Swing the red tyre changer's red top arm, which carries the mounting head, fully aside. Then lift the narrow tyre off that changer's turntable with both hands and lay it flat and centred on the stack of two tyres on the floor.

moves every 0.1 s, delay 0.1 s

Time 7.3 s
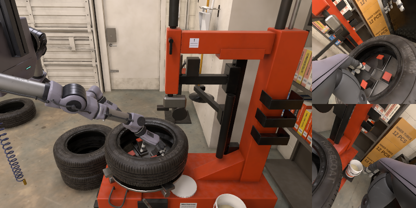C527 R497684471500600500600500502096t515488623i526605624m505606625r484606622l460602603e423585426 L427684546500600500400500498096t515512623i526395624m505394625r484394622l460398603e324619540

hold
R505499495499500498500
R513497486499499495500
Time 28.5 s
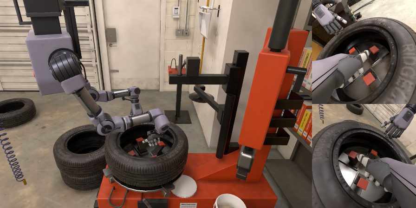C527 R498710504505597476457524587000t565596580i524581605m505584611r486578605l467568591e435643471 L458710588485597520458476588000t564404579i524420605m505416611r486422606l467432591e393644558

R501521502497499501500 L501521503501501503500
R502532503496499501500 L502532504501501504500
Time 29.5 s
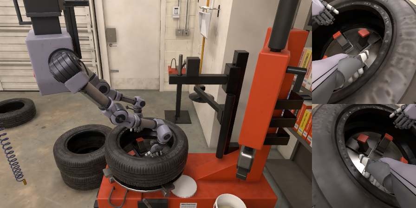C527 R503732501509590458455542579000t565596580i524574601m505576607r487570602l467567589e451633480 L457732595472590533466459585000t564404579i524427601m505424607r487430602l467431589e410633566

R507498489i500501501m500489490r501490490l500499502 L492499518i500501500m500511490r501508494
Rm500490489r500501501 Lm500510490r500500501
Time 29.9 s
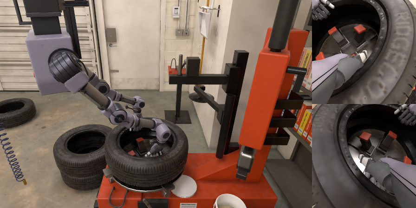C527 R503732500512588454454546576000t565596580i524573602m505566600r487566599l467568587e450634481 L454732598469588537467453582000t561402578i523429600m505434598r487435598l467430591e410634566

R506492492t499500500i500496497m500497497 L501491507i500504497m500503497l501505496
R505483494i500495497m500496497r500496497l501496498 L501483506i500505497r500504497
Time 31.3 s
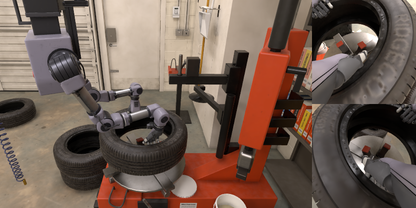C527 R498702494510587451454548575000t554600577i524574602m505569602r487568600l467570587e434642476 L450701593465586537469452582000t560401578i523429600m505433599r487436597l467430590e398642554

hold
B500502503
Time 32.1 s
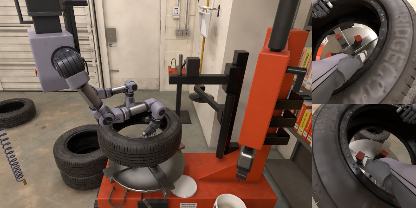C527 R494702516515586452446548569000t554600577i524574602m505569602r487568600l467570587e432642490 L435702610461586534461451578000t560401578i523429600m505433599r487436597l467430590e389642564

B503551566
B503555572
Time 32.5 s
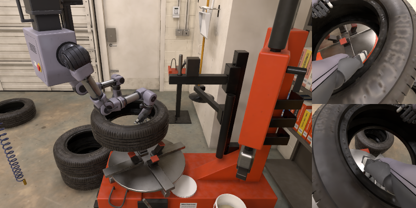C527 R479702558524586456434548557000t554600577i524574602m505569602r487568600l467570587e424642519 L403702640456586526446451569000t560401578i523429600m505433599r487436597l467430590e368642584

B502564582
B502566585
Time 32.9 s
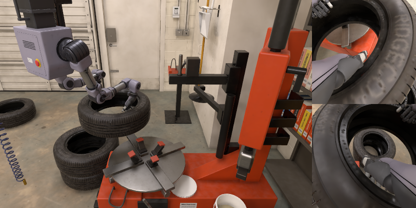C527 R449702605534586463422548540000t554600577i524574602m505569603r487568600l467570587e406642553 L356701666451586515431451554000t560401578i523429600m505433599r487436597l467430590e336642603

B503561580
B503559576
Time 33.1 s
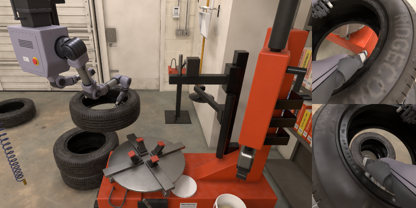C527 R430702625538586467418548530000t554600577i524574602m505569603r487568600l467570587e393642569 L330701674449586509425451545000t560402578i523429600m505433599r487436597l467430590e318642609

B502555570
B503550564
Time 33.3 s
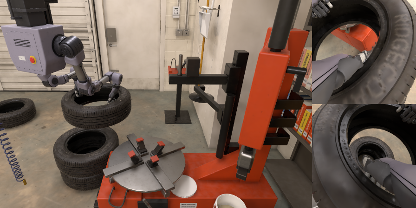C527 R411702641542586471415548521000t554600577i524574602m505569603r487568600l467570587e381642582 L307701679449586503421451537000t560401578i523429600m505433599r487436597l467430590e301642614

B503542556
B503537548
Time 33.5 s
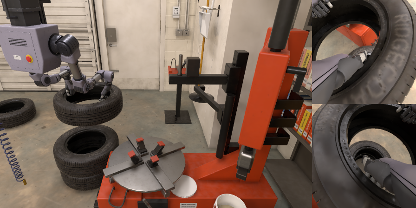C527 R397702651543587475413548515000t554600577i524574602m505569603r487568600l467570587e368642591 L290701681448586500419451531000t561402578i523429600m505433599r487436597l467430590e286642616

B502530539
B502522528
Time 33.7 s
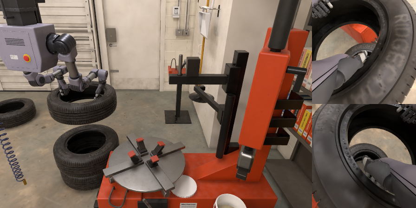C527 R380702661546586478413548508000t554600577i524574602m505569603r487568600l467570587e358642598 L271702682449586495416451524000t560402578i523429600m505433599r487436597l467430590e274642616

B501514519
hold
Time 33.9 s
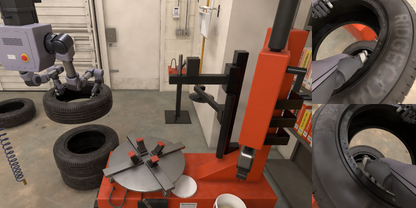C527 R372702664546586480412548504000t554600577i524575602m505569603r487568600l467570587e352642602 L262701681449586493415451521000t561402578i523429600m505433599r487436597l467430590e267642616

hold
hold
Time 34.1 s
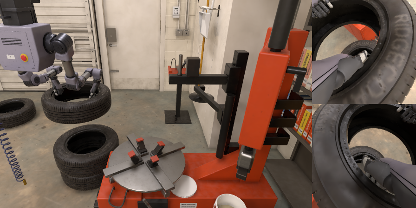C527 R371702665547586481412548503000t554600577i524575602m505569603r487568600l467570587e349642603 L261702681449586492415451520000t560402578i523429600m505433599r487436597l467430590e265642616

hold
hold
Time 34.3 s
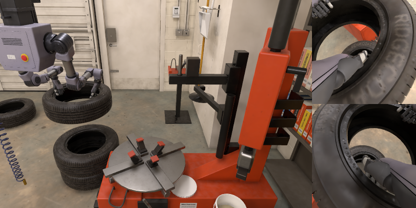C527 R372702664547586480413548504000t554600577i524574602m505569603r487568600l467570587e350642602 L263702681449586492415452520000t560401578i523429600m505433599r487436597l467430590e265642616

hold
hold
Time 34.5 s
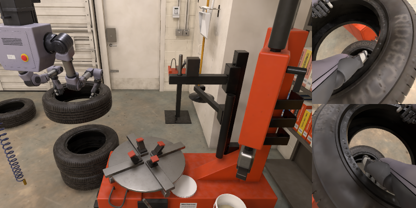C527 R372702665547586480412548504000t554600577i524574602m505569603r487568600l467570587e350642602 L262702681449586492415451520000t560402578i523429600m505433599r487436597l467430590e265642616

hold
R501498505500500500500 L501499505500500500500
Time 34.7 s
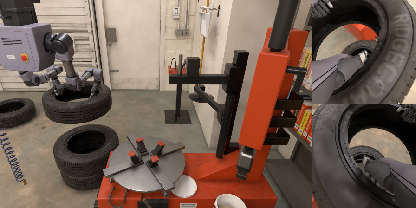C527 R372702665547586480412548504000t554600577i524574602m505569603r487568600l467570587e350642602 L262702681449586492415451520000t560401578i523429600m505433599r487436597l467430590e265642616

R501500505 L501500505
R501500506e503508498 L500499506e497508497
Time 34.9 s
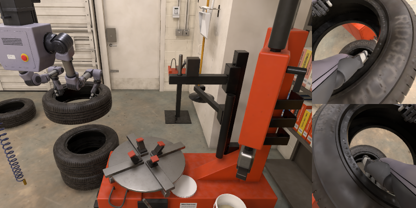C527 R372705664549584479414551501000t554600577i524574603m505569603r487567599l467569587e349642603 L262704680446583490417449522000t562403579i523429600m505433599r487436597l467432589e266641617

R502495509e503514498 L501495509e496515496
R501489514e501518498 L504490513505500495500e499520496
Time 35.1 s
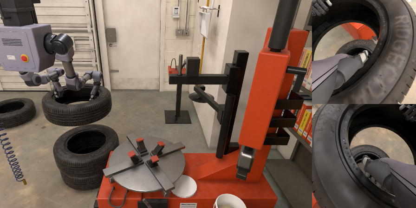C527 R371708663549584478414551500000t554600577i524574602m505569603r487568600l467569587e349643603 L262707679446583489417449523000t562403579i523429600m505433599r487436597l467431589e266642617

R503503512e504520498 L504494513e499521496
R503512512e505522498 L504503512e498523496
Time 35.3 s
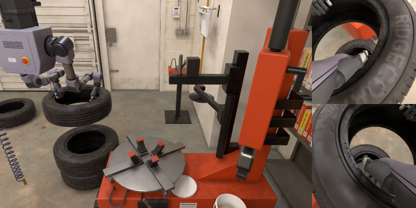C527 R371709663549584478414551501000t554600577i524574602m505568603r487568600l467569588e349646603 L262708680446583489417449522000t562403579i523429600m505433599r487436597l467431589e266646617

R503519509e505524498 L502514510e497525496
R501510509e503524498 L501512507e497525497
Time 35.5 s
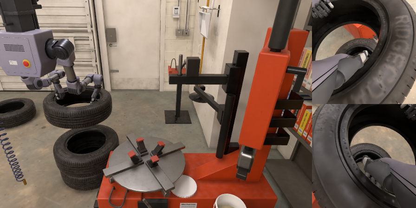C527 R372716663549584478414551501000t554600577i524574602m505568603r487567600l467569587e349651603 L262713681446584490417449522000t562402579i523429600m505433599r487437597l467431589e267650617

R499497512e500523498 L502508509e497524496
R500496514e500523498 L502506512e497524497
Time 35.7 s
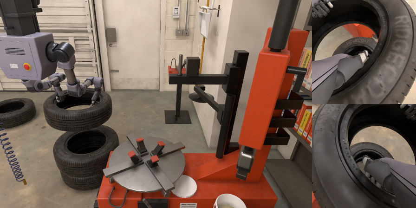C527 R372722663549584478414551501000t554600577i524574602m505568603r487567600l467569587e349655603 L262719679446583489417449522000t562403579i523429600m505433599r487437597l467431589e266655617

R501500514e501522498 L503506513e497523497
R501505512e502523498 L503505511e498524496
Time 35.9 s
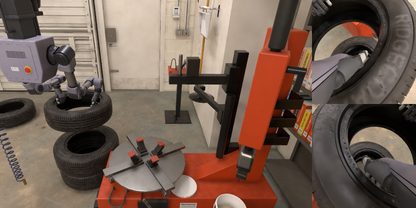C527 R371724663549584478414551501000t554600577i524574602m505568603r487567600l467569588e349660603 L262723680446583489417449522000t562403579i523429600m505433599r487436597l467431589e266659617

R501506510e502523498 L503507509e498525496
R501506510e502523498 L503508508e498525496
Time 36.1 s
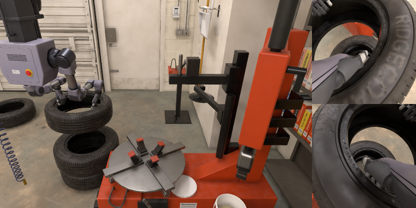C527 R371728663549584478414551501000t554600577i524574602m505568603r487567600l467569587e349664603 L262728680446583490417449522000t562403579i523429600m505433599r487437597l467431589e266664617

R501505511e502522498 L503507509e497523496
R501505512e502522498 L503507510e497523497
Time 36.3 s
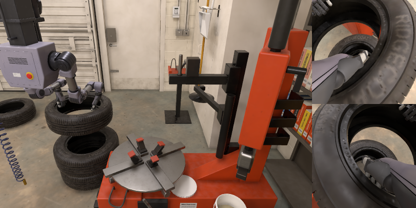C527 R371733663549584478414551501000t554600577i524574602m505568603r487567600l467569587e349669603 L262733680446583490417449522000t562403579i523429600m505433599r487437597l467431589e266669617

R501504512e502522498 L503506511e498523497
R501505512e502523498 L503507511e498524497
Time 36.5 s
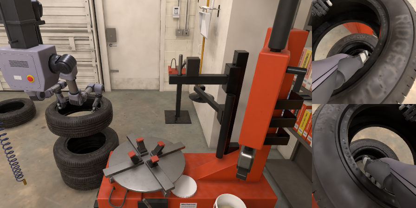C527 R371738663549584478414551501000t554600577i524574602m505568603r487567600l467569587e349674603 L262737680446583489417449522000t562403579i523429600m505433599r487437597l467431589e266673617

R501505511e502523498 L503507510e498524496
R501507512e502523498 L503508510e498524496
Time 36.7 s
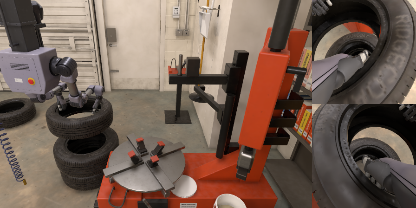C527 R371742663549584478414551501000t554600577i524574602m505568603r487567600l467569587e349678603 L262741680446583490417449522000t562403579i523429600m505433599r487437597l467431589e266678617

R501506511e502523498 L503507510e498524496
R501506512e502523498 L503507510e498524496
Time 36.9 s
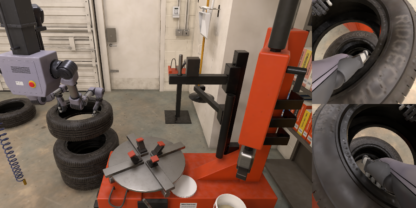C527 R371747663549584478414551501000t554600577i524574602m505568603r487567600l467569587e349683603 L262746680446583490417449522000t562403579i523429600m505433599r487437597l467431589e266682617

R501505512e502523498 L503507510e498524496
R501505512e502523498 L503507510e498524496
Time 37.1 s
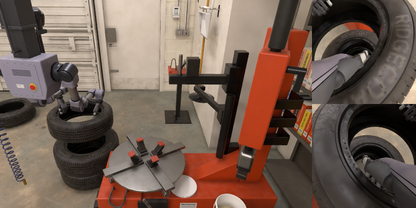C527 R371752663549584478414551501000t554600577i524574602m505568603r487567600l467569587e349688603 L262751680446583490417449522000t562403579i523429600m505433599r487437597l467431589e266687617

R501504512e502523498 L503506510e498524496
R501505512e502523498 L503507511e498524497
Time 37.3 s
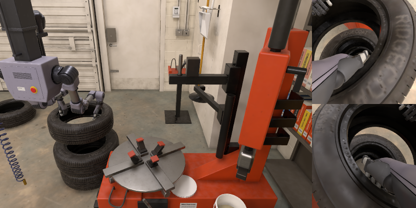C527 R371756663549584478414551501000t554600577i524574602m505568603r487567600l467569587e349692603 L262755680446583490417449522000t562403579i523429600m505433599r487437597l467431589e266692617

R501505512e502524498 L503506511e498524497
R501501512e502523498 L503502510e498524496
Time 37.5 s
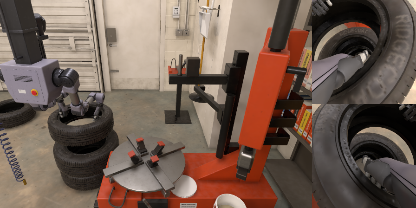C527 R371761663549584478414551501000t554600577i524574602m505568603r487567600l467569587e349697603 L262760680446583490417449522000t562403579i523429600m505433599r487437597l467431589e266696617

R501496512e502519498 L504497510e498520496
R501490512e505512498 L503493510e495513496
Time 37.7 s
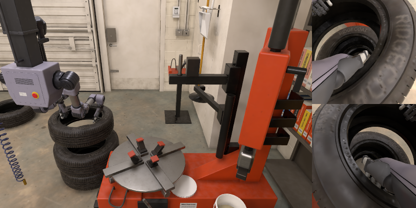C527 R371764663549584478414551501000t554600577i524574602m505568603r487567600l467569587e349701603 L262763680446583490417449522000t562403579i523429600m505433599r487437597l467431589e266701617

hold
hold
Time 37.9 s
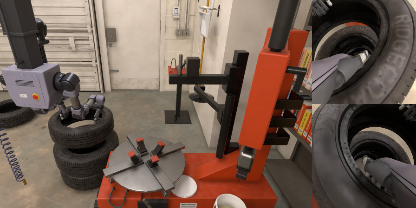C527 R371765663549584478414551501000t554600577i524574602m505568603r487567600l467569587e349704603 L262764680446583490417449522000t562403579i523429600m505433599r487436597l467431589e266704617

R501484513
hold
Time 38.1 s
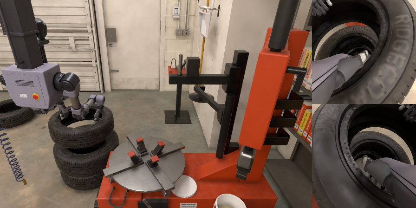C527 R371765663549584478414550501000t554600577i524574602m505568603r487567600l467569587e349704603 L262764680446583489417449522000t562403579i523429600m505433599r487437597l467431589e266703617

hold
R502493511 L504495510
